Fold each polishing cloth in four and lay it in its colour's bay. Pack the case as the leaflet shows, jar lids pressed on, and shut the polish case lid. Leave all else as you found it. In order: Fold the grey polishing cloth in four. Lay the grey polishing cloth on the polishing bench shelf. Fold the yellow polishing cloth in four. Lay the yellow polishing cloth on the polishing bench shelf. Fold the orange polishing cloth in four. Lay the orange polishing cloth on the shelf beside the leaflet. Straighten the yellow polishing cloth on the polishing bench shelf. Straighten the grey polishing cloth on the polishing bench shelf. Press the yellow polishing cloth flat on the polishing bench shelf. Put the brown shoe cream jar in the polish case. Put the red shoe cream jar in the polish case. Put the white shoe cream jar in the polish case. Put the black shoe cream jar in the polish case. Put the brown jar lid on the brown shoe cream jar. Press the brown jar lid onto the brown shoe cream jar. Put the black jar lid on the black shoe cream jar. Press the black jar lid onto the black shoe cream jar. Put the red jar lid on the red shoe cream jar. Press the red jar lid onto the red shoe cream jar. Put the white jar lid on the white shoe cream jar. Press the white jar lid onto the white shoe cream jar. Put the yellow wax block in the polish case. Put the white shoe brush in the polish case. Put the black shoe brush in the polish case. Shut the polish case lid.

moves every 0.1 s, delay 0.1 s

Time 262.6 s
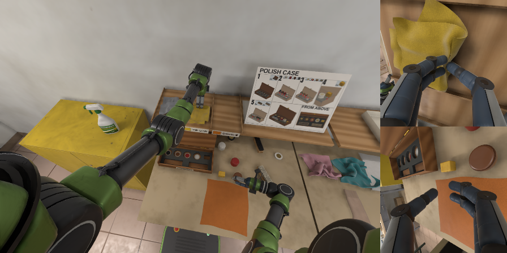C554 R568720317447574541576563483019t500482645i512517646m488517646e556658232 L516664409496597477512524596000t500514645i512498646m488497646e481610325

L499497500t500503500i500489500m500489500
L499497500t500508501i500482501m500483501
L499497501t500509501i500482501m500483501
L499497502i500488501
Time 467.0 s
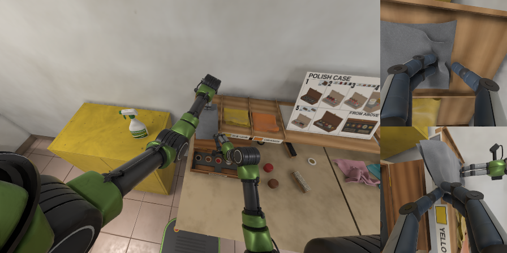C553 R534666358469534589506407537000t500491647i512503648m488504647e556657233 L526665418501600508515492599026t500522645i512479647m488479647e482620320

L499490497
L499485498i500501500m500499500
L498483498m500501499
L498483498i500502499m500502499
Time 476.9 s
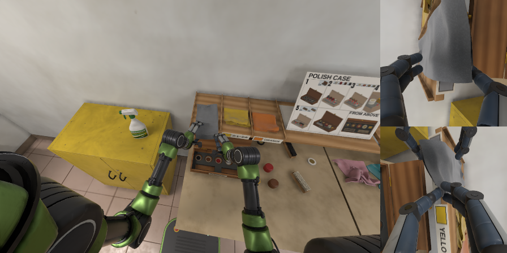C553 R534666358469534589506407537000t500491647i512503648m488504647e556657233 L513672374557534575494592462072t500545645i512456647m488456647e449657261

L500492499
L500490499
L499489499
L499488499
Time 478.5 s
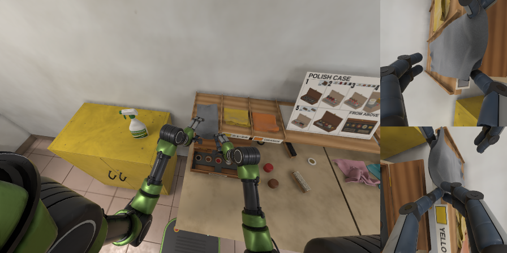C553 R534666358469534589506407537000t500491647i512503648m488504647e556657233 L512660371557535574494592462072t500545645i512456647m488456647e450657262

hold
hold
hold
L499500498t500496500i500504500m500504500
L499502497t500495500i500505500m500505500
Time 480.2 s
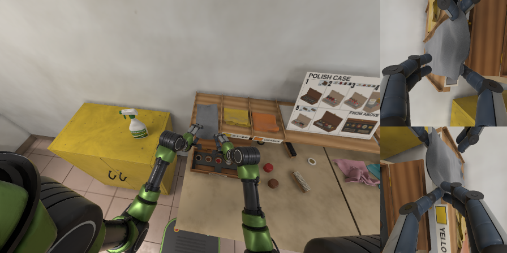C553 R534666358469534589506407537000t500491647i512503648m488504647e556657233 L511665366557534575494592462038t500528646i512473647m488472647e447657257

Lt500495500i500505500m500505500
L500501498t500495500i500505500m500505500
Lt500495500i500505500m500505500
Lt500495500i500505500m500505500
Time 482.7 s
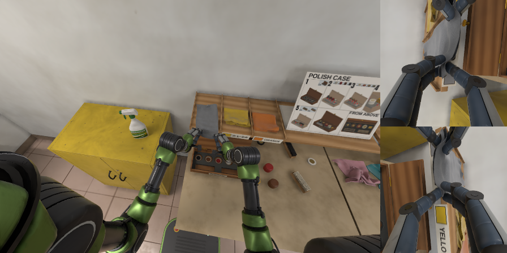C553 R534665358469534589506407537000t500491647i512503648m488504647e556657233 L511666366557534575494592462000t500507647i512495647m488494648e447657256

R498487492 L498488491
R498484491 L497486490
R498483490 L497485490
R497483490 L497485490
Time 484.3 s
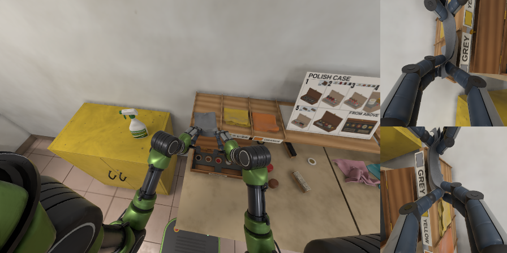C553 R532645349469531590506406535000t500491647i512503648m488504647e556657233 L509647355558532575495593464000t500507647i512495647m488494648e445657253

R499481494502499500500 L498483492502500500500
R499482495502499499500 L498482493502501499500
R499482496 L498482494502501499500
R499481497502500500500 L499482495
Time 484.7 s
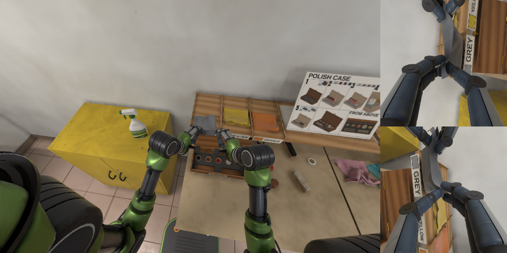C553 R532639348468530590505406533000t500491647i512503648m488504647e556657234 L509642353558530575495594466000t500507647i512495647m488494648e445657253

R499481497503500500500 L499482496502500500500
R499482498 L500483497503500500500
R500486498502500500500 L500486498
hold
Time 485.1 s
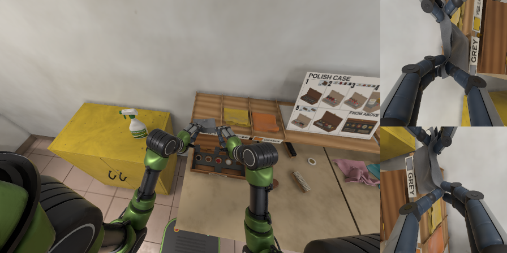C553 R531634347468528591505405531000t500491647i512503648m488504647e556657236 L509637352558529576495595468000t500507647i512495647m488494648e446657254

R500495499
R500497499
hold
hold
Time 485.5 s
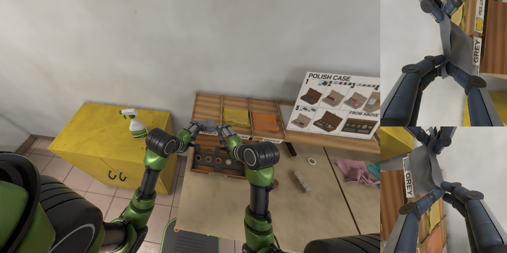C553 R532632347468527591505405530000t500491647i512503648m488504647e556657238 L509635352558528576495595469000t500507647i512495647m488494648e447657255

hold
L500499498
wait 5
B498500500
B489500500
B475500500
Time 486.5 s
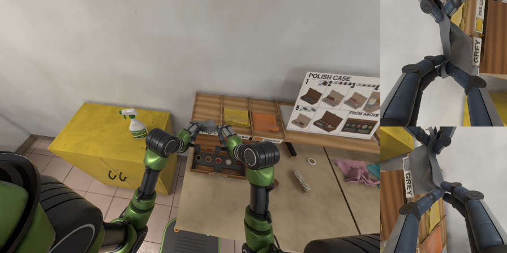C553 R532632347468527591505405530000t500491647i512503648m488504647e556657238 L509635351559528576495595469000t500507647i512495647m488494648e446657255

B464500500
B462500500
B472501500
L500500501 B488501500
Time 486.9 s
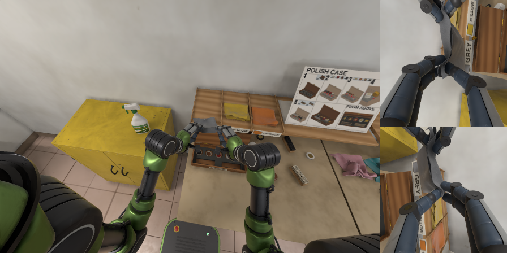C554 R532631339467527591505405530000t500491647i512503648m488504647e557657229 L509635343558528577495595469000t500507647i512495647m488494648e448657246

hold
hold
hold
hold
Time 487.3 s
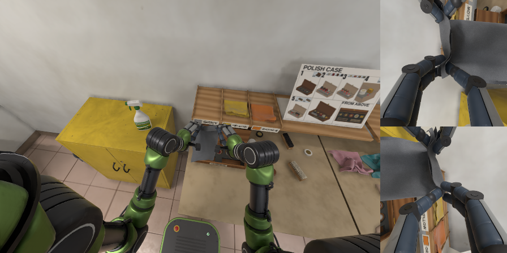C553 R533629351467527591505405530000t500491647i512503648m488504647e558654242 L510632355558528577495595469000t500507647i512495647m488494648e449654258

hold
hold
hold
hold
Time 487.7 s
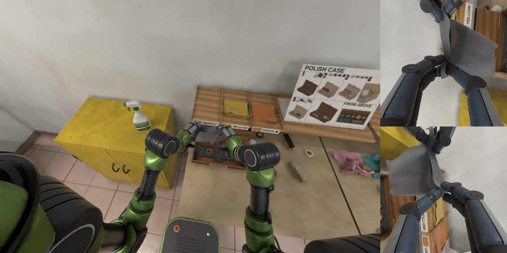C553 R539630344467527591505405530000t500491647i512503648m488504647e564656235 L515633348558528577495595469000t500507647i512495647m488494648e454656251

hold
hold
hold
hold
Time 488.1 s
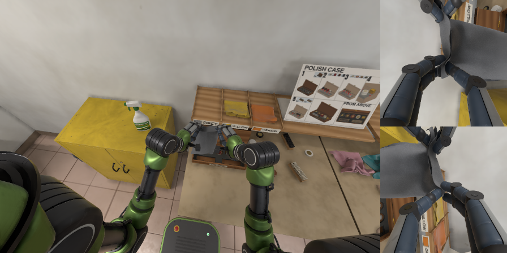C553 R539631346467527590505405530000t500491647i512503648m488504647e564656237 L516634350558528577495595469000t500507647i512495647m488494648e455656253

hold
hold
R500500500 L500500500
hold
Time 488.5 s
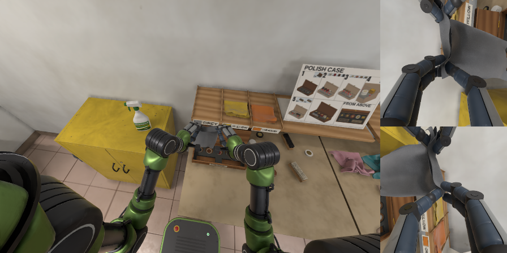C553 R539630345467527591505405530000t500491647i512503648m488504647e564656237 L516633350558528577495595469000t500507647i512495647m488494648e455656253

hold
hold
hold
hold
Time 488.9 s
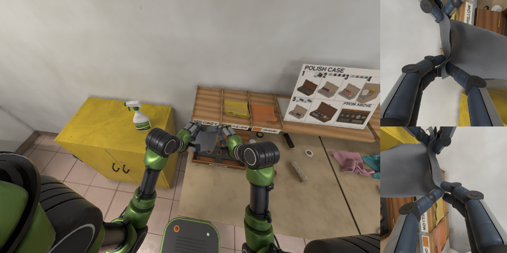C553 R539631346467527590505405530000t500491647i512503648m488504647e564656236 L516634350558528577495595469000t500507647i512495647m488494648e455656253

hold
hold
hold
hold
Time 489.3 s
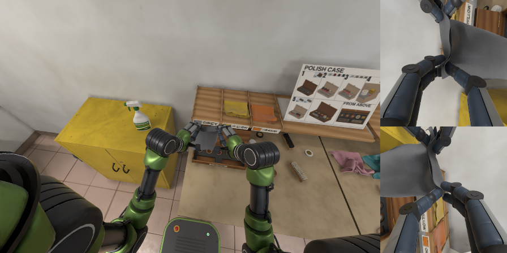C553 R539631346467527591505405530000t500491647i512503648m488504647e564656237 L516634350558528577495595469000t500507647i512495647m488494648e455656253

hold
hold
hold
hold
hold
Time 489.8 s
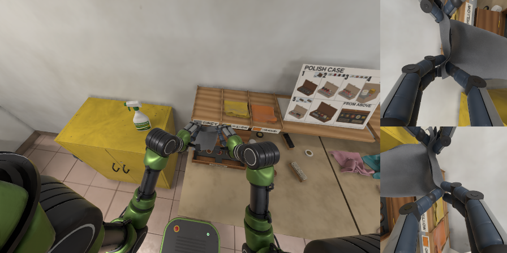C553 R539631346467527591505405530000t500491647i512503648m488504647e564656237 L516634350558528577495595469000t500507647i512495647m488494648e455656253

hold
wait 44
R500499503 L500499503
R501499508 L501499508
R502499514 L502499514
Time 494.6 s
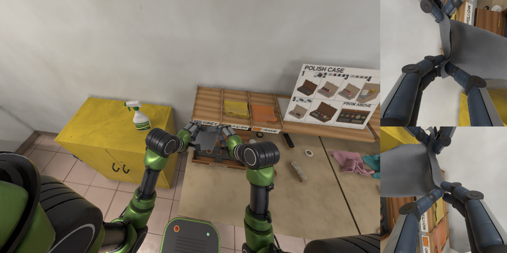C553 R539631346467527591505405530000t500491647i512503648m488504647e564656237 L516634350558528577495595469000t500507647i512495647m488494648e455656253

R503499518 L503500518
R504500520499500500500 L504499520
R504499521 L504499521499500500500
R504498521 L504499521
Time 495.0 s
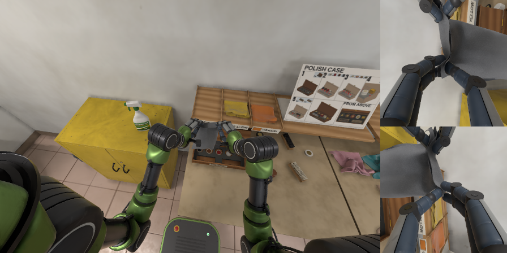C553 R540631352467527590505405530000t500491647i512503648m488504647e563656243 L517634356558528577495595469000t500507647i512495647m488494648e457656258

R504498521 L504499521
R504498521 L504499521
R504499521 L504499521
R504499521499500500500 L504499521
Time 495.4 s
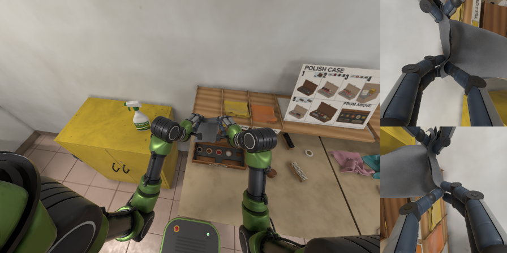C553 R541630359467528590505405531000t500491647i512503648m488504647e563655249 L518634363558529576495595468000t500507647i512495647m488494648e460655264

R504499520 L504499520
R504499517 L503499517499499500500
R503499513 L502499513
R503499511 L501499511
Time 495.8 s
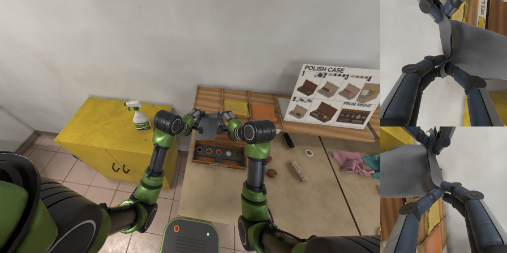C553 R542630365467529590505405532000t500491647i512503648m488504647e563654256 L519634370558529576495595468000t500507647i512495647m488494648e462654270

R502498511 L501499510
R502499513499501500500 L501499512
R502499515 L502500514499500500500
R502499517 L502499517
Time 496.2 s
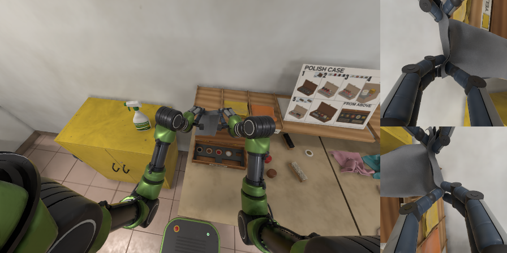C553 R543630370467529590505405532000t500491647i512503648m488504647e563653260 L520634374557529576495594467000t500507647i512495647m488494648e463653273

R503500518499500500500 L503499517
R503499518499500500500 L503498517499500500500
R502499518499500500500 L502498517
R502498518499500500500 L502498517498500501500
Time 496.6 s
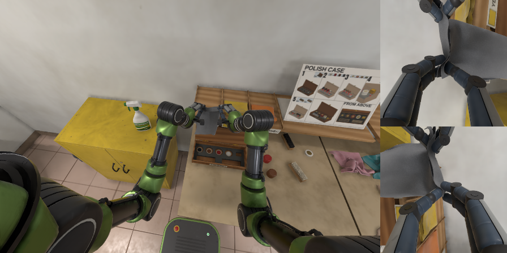C553 R544630376468530590505406534000t500491647i512503648m488504647e564652265 L521634379557530576495594466000t500507647i512495647m488494648e464652278

R502498518499500500500 L502498518
R503498518498500500500 L502500518
R503499518 L502500518499500500500
R503499518 L502500518
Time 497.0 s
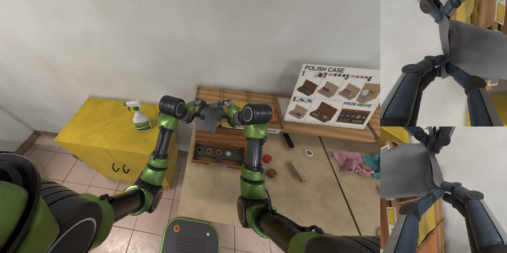C553 R545630382467532589505406535000t500491647i512503648m488504647e564650271 L521633385557532576494593465000t500507647i512495647m488494648e466650284

R503500518499501500500 L503499518499499500500
R503499518 L503499517499499500500
R503499517499501500500 L503499517
R503499518499500500500 L503499517498500500500
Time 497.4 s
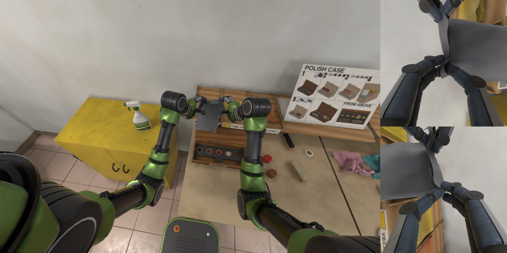C553 R546630388468533589505407536000t500491647i512503648m488504647e564647276 L522634392557533575495593464000t500507647i512495647m488494648e467648288

R503499518498500500500 L503499518
R502499518 L503500518498500501500
R502499518 L502500518
R502499518499500500500 L502500518
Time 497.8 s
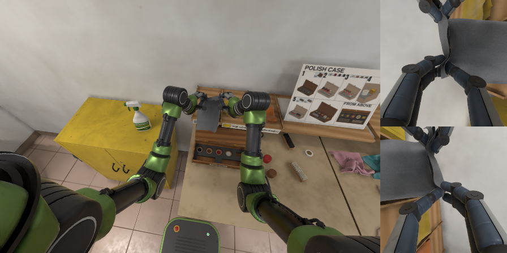C553 R547630394468534588506408538000t500491647i512503648m488504647e564645281 L523634398557534575495592462000t500507647i512495647m488494648e469645294

R502500519 L502499517499499500500
R503500519498501500500 L503499517
R503500518 L503499517498500500500
R503499518 L503499518
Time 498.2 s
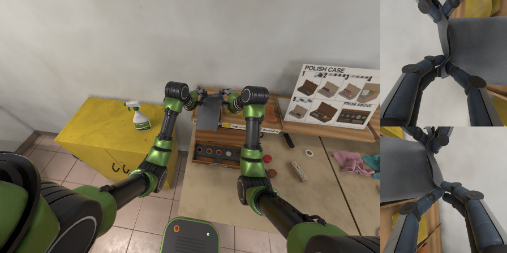C553 R547630401468535588506408539000t500491647i512503648m488504647e565642286 L524634404556536575494592461000t500507647i512495647m488494648e470642298

R503499517499500500500 L502498518498500501500
R503499517498500500500 L502499517
R503499517 L502499517
R502498517 L503499517499499500500
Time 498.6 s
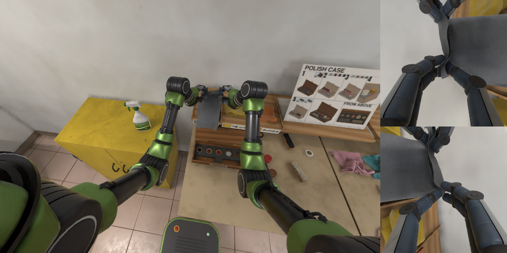C553 R548631407468537587506409541000t500491647i512503648m488504647e565639291 L525634410556537574494591459000t500507647i512495647m488494648e471639303

R502498517499500500500 L502499518499499500500
R503498518499501500500 L503499518498499500500
R503499518498501500500 L503498518
R503499518 L503498517
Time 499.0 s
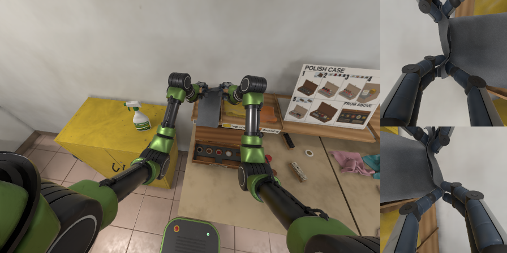C553 R549630413468538587506410542000t500491647i512503648m488504647e565635296 L526634416555539574494590457000t500507647i512495647m488494648e472635308

R503500517498500500500 L503498516499500500500
R502499515 L502499513
R501499511 L501499510499500501500
R500498506 L500499506
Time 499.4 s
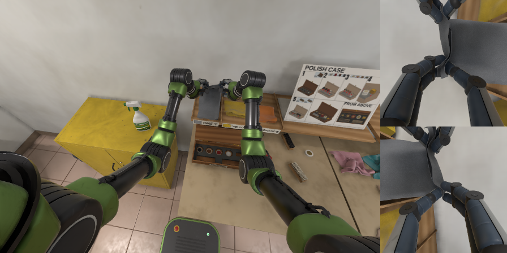C553 R550631418469540586506410544000t500491647i512503648m488504647e566631301 L527634421555540573494590456000t500507647i512495647m488494648e473631312

hold
hold
hold
hold
hold
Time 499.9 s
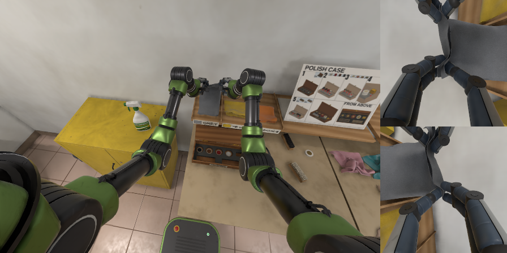C553 R550630421469540586506411544000t500491647i512503648m488504647e566629302 L527634423555541573493589455000t500507647i512495647m488494648e474629314

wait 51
R500502498499500500500 L499501498499500500500
R499505498 L499504498
R499508497497501500500 L498507498498499500500
R498510496496501500500 L498510498497499500500
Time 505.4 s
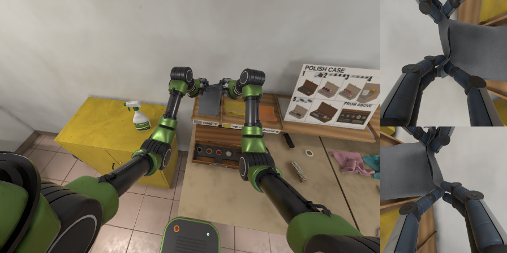C553 R550631421469541586506411545000t500491647i512503648m488504647e566629302 L527634423555541573493589455000t500507647i512495647m488494648e474629314

R498512495496501500500 L498511497496499501500
R498513495496501500500 L498512497496499501500
R498513494496501500500 L498512496496499501500
R498512493496501501500 L499511495496500501500
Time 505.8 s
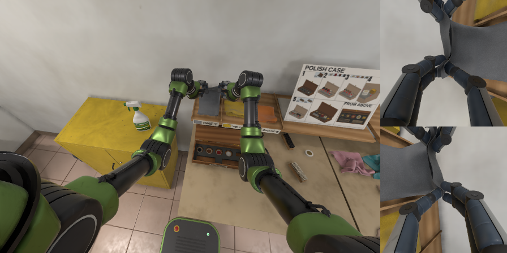C553 R550635420470545584507413548000t500491647i512503648m488504647e565630302 L526638423554544572493587451000t500507647i512495647m488494648e474629314

R498512491t500509497 L499510494497500501500
R498511490497500500500 L499510493497500501500
R498511489497500500500 L499510491497499501500
R498510489497501500500 L498509490497499501500
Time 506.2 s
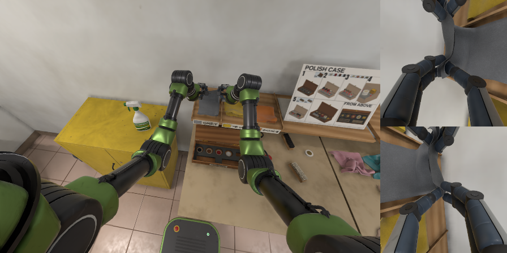C553 R549640417470548582508415552000t500491647i512504648m488504647e565631300 L526642421553548570492585448000t500507647i512495647m488494648e474630313

R499510488497501500500 L498509490497499501500
R499510488497501500500 L498508490497499501500
R498511488497500500500 L499509490497499501500
R497511489497500500500 L499509491497500501500
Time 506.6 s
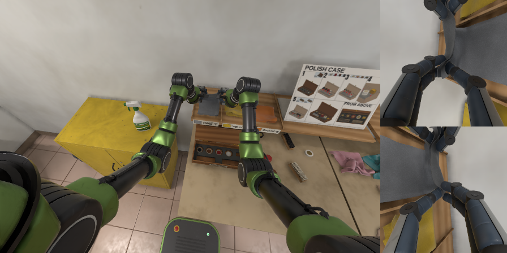C553 R549644414471551581508417555000t500491647i512504648m488504647e565633298 L526646419552551569492583445000t500507647i512495647m488494648e473631312

R498510489497500500500 L499510491497500501500
R498510488497501500500 L499509491497500501500
R498510488497501500500 L498509490497499501500
R498510487497501500500 L498508490
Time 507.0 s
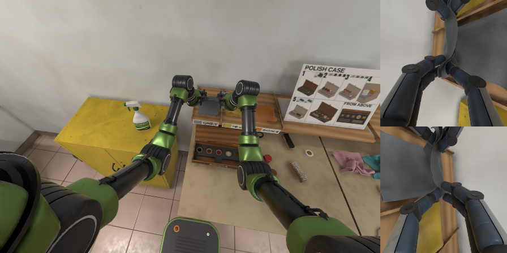C553 R548647410471554579508419558000t500491647i512504648m488504647e565635296 L525649416551554567491581442000t500507647i512495647m488494648e473633311

R498510488 L498508489498499501500
R498510488498500500500 L499507489498500501500
R498510488498500500500 L499507489497500501500
R498509488497500500500 L498507490
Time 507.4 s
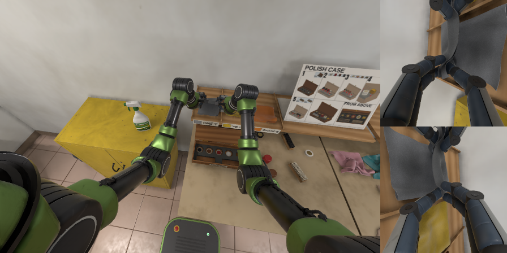C553 R548651407472556578509420560000t500491647i512504648m488504647e564637293 L525652413550556566491579440000t500507647i512495647m488494648e473634309

R498510489 L498508490497499500500
R499510489497501500500 L498509490
R499510488 L499509490498499501500
R498509489498501500500 L499508490498500501500
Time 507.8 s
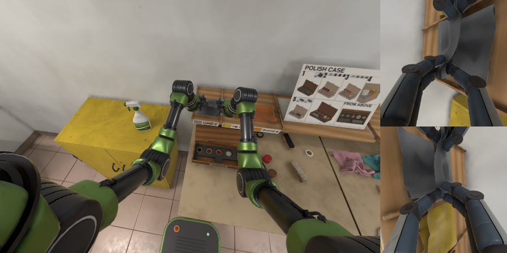C553 R547654404472558577509422562000t500491647i512504648m488504647e564639291 L524655410549558565491577437000t500507647i512495647m488494648e473636307

R498508490498500500500 L499506491498500501500
R498507492498500500500 L499504493
L499502495
hold
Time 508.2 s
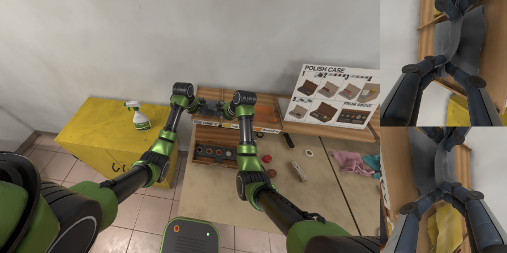C553 R547657401473560575509424564000t500491647i512504648m488504647e564640289 L524657408549560564491576436000t500507647i512495647m488494648e472637305

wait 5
R501499498
hold
hold
hold
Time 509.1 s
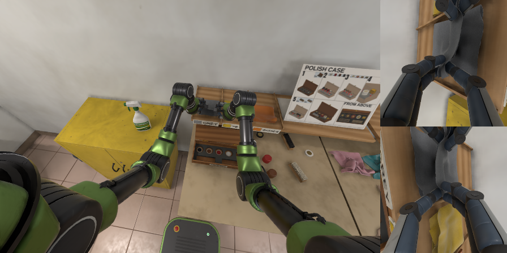C553 R547658401473560575509424564000t500491647i512504648m488504647e564640289 L524657408549560564491576436000t500507647i512495647m488494648e472637305

hold
hold
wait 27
R499499498 L499499497
R499499496 L499500496
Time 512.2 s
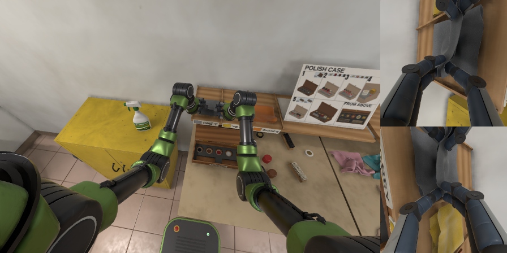C553 R547658401473560575509424564000t500491647i512504648m488504647e564640288 L524657408549560564491576436000t500507647i512495647m488494648e472637305

R499499495 L500500495
R499500495 L500500494
R499500496 L500499495
hold
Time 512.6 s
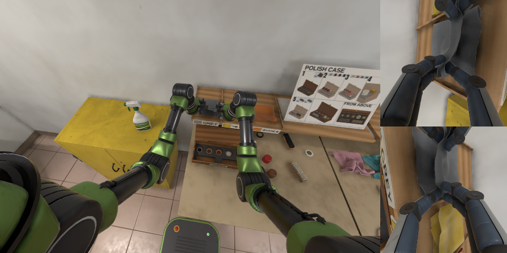C553 R547658400473560575509424564000t500491647i512504648m488504647e564641288 L524658406549560564491576436000t500507647i512495647m488494648e472638304

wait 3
Rt500508497i500494498m500495498 Lt500487494i500509496m500512495
Rt500502498i500501499m500501499 Lt500496497i500502498m500504497
Rt500494498i500510499m500509499 Lt500507498i500492499m500493498
Rt500490499i500514499m500513500 Lt500512499i500487499m500488498
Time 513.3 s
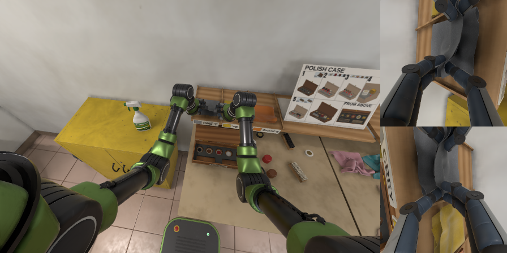C553 R547658399473560575509424564000t500491647i512504648m488505647e564641287 L524658406549560564491576436000t500507647i512495647m488494649e472638304

Rt500489499i500514499m500513500 Lt500513500i500486500m500487499
Rt500493500i500508500m500508500 Lt500508500i500491500m500491500
Rt500498500 Li500497500m500496500
Rm500501500
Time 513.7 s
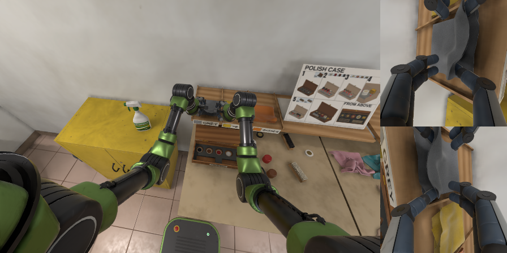C553 R547658399473560575509424564019t500481645i512517646m488517647e564641287 L524658406549560564491576436019t500519646i512482646m488483646e472638304

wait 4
R500499497 L499499497
R501499496 L498499496
R502499494 L497499494
R502499493 L495499493
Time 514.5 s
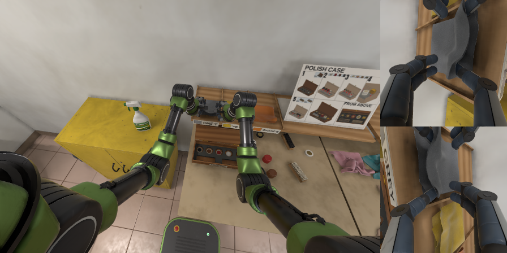C553 R547658399473560575509424564020t500481646i512518647m488518647e564641287 L524657405549560564491576436020t500519645i512482646m488482646e472638303

R503499492 L495500492
R503499491 L495500491
R503498491 L495500491
R502499492 L495500491
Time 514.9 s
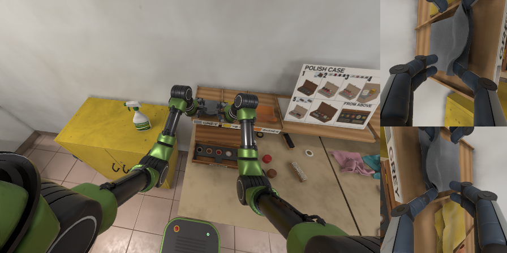C553 R548658397473560575509424564020t500481646i512518647m488518647e564642286 L522658403549560564491576436020t500519645i512482646m488482646e471640302

R502499492 L495500491
R502499492 L495500492
R502499493 L496500493
R501499493 L496499494
